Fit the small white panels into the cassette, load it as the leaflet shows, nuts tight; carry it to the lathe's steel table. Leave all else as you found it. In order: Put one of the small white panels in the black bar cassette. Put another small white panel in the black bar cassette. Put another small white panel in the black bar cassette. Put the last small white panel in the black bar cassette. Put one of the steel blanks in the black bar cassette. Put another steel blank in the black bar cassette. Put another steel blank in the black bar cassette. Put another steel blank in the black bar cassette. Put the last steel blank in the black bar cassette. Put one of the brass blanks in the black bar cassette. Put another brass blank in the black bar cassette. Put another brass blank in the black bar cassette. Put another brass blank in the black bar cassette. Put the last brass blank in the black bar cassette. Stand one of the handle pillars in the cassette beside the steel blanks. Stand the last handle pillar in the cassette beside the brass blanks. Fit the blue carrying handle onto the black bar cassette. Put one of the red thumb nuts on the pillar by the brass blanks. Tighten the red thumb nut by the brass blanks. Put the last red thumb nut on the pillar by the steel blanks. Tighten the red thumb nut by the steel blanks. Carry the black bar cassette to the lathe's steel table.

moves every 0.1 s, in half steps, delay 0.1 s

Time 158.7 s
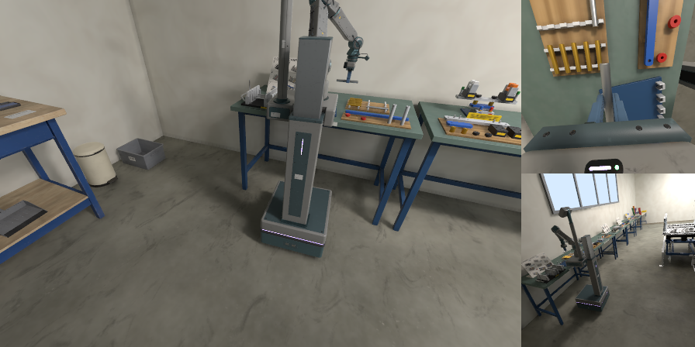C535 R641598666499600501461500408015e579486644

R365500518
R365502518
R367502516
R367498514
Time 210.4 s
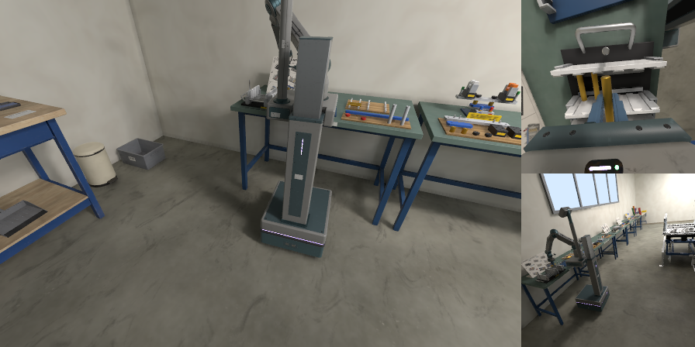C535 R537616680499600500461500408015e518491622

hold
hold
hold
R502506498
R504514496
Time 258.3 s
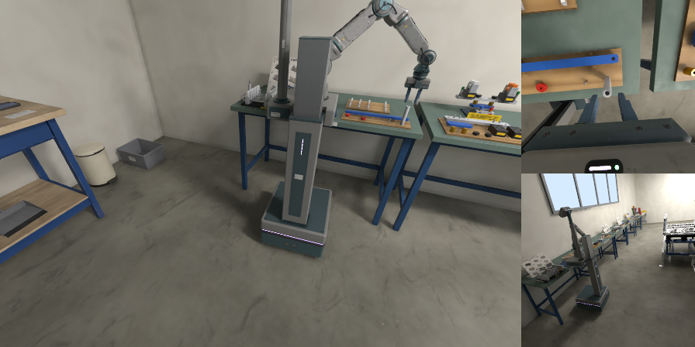C535 R711607582500600499592500460036e643495597

R500514502
R500530504
R500538504
R500538502
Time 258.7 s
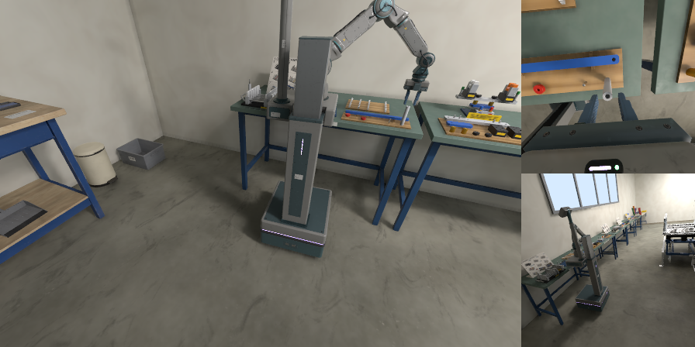C535 R711611582500600499592500460036e644496598

R498536500
R496536500
R500534502
R500532502
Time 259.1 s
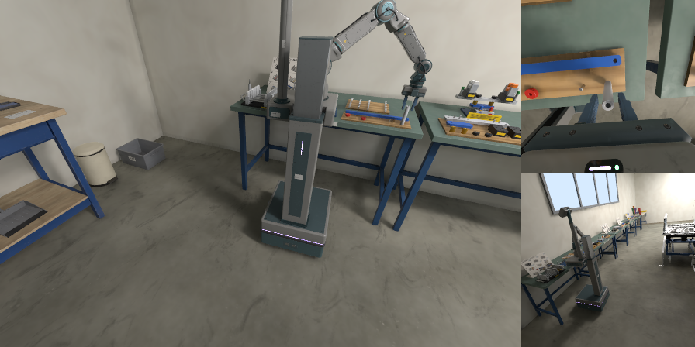C535 R711619583500600499592500460036e647500598

R500520502
hold
R500500500
hold
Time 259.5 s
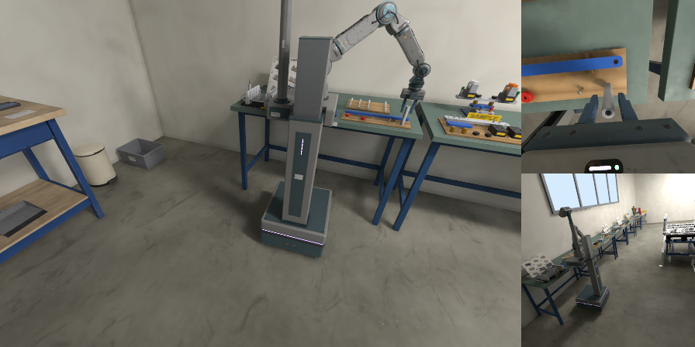C535 R711622583500600499592500460036e649503598

R500500500500500500464
hold
hold
hold
R500500500
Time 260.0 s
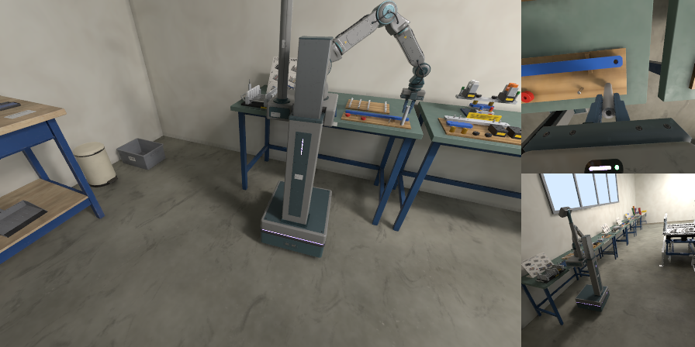C535 R711622583500600499592500460019e649503598

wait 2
R502474500e490490507
R502446498e479474508
R502414500
R500396500
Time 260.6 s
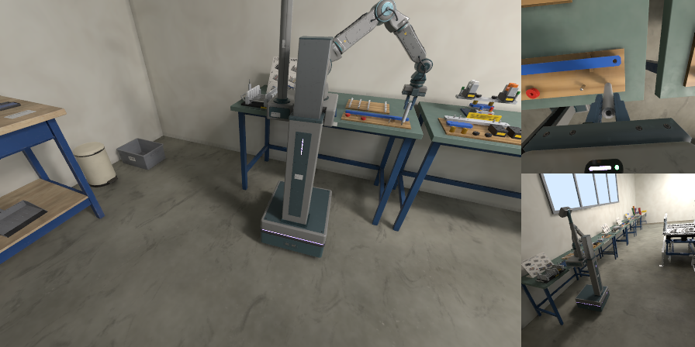C535 R711615583499600499592500460019e647500599

R492388505
R483390511
R467396520500504502500
R448406528500510502500
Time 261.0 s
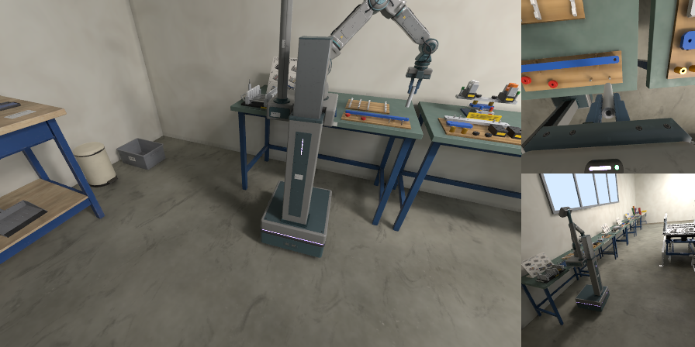C535 R709592584500600499592499460019e637489598

R419426544500524500500
R398448556500536500500
R388474564500538502500
R386494565500536502500
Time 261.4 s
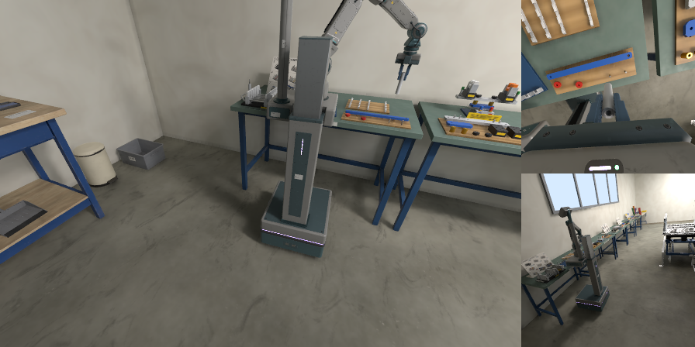C535 R691578594500600499582499443019e618476600

R386502565500534502500
R386502565500534502500
R384500563500534502500
R382502565500534500500
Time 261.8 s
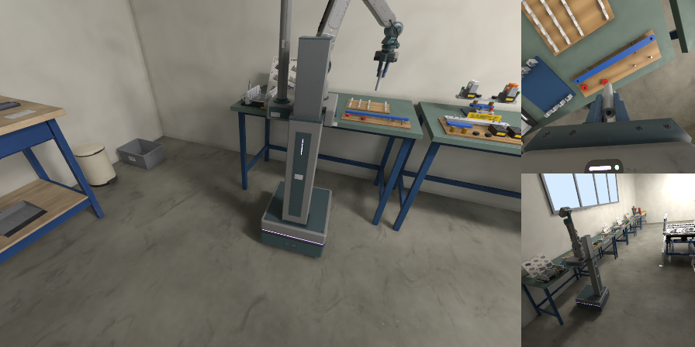C535 R667578608499600499565500424019e600468599

R380500563500534500500
R380500561500534502500
R382500561500534502500
R382500561500534502500
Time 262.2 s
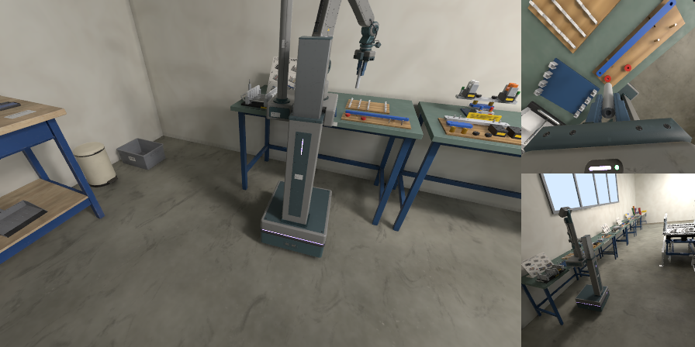C535 R642578622500600499545499411019e585464591

R380500565500534502500
R381500569502534502500
R383500571502534500500
R385496569500534502500
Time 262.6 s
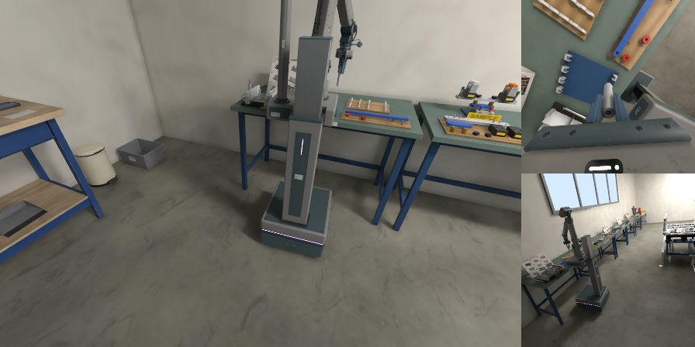C535 R617578636499600500522500402019e577463584

R387494567500534502500
R386494565502534502500
R384498565502534502500
R382500565500536502500
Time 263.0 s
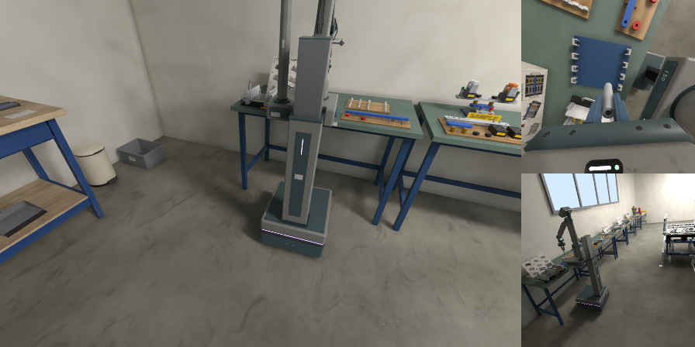C535 R593577650500600500497500400019e575462584

R380500563500536502500
R378500561500534502500
R384498557500530502500
R400500554500528502500
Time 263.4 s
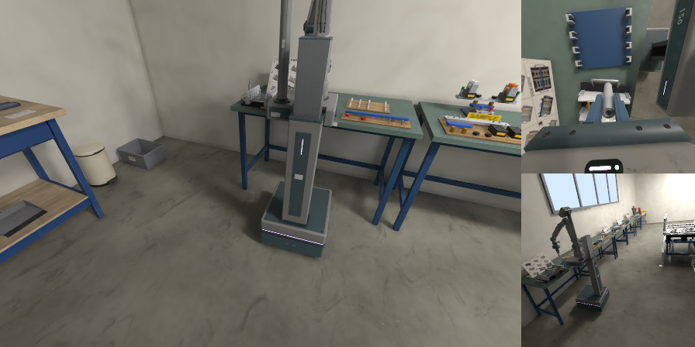C535 R568577663499600500473500404019e573463593

R431512539502520502500
R464524523502512502500
R487520511
hold
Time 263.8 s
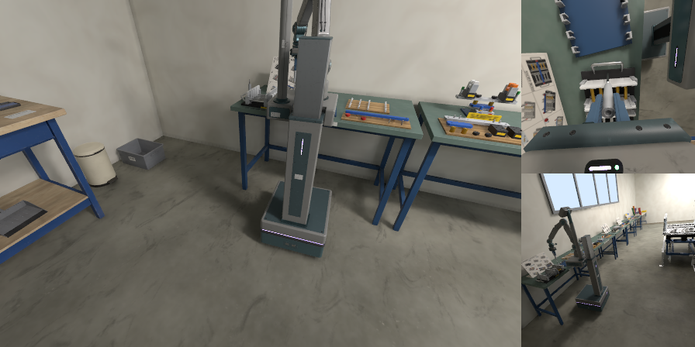C535 R556581670499600501461500408019e571465603

R500500502500500500500
hold
R500500500
hold
hold
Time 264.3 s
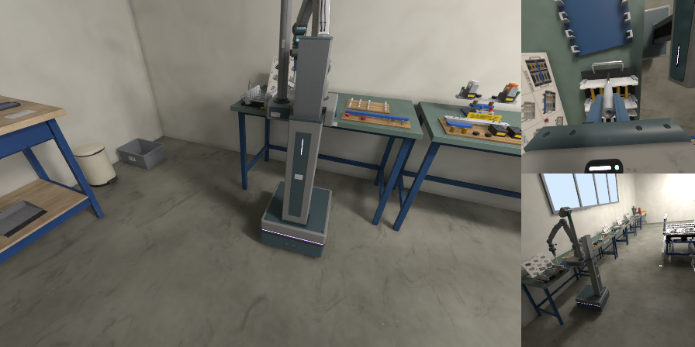C535 R556581671499600501461500408019e571465604

R500502500
R502506500
R502510498
R504512498
R502512500
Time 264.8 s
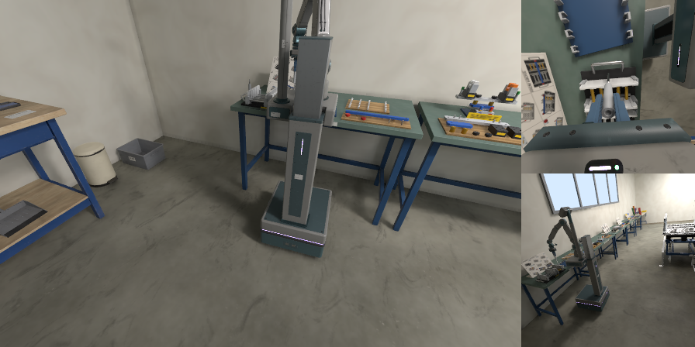C535 R556582671499600501461500408019e571465605

R502512502
R500512502
R500512500
R498510500
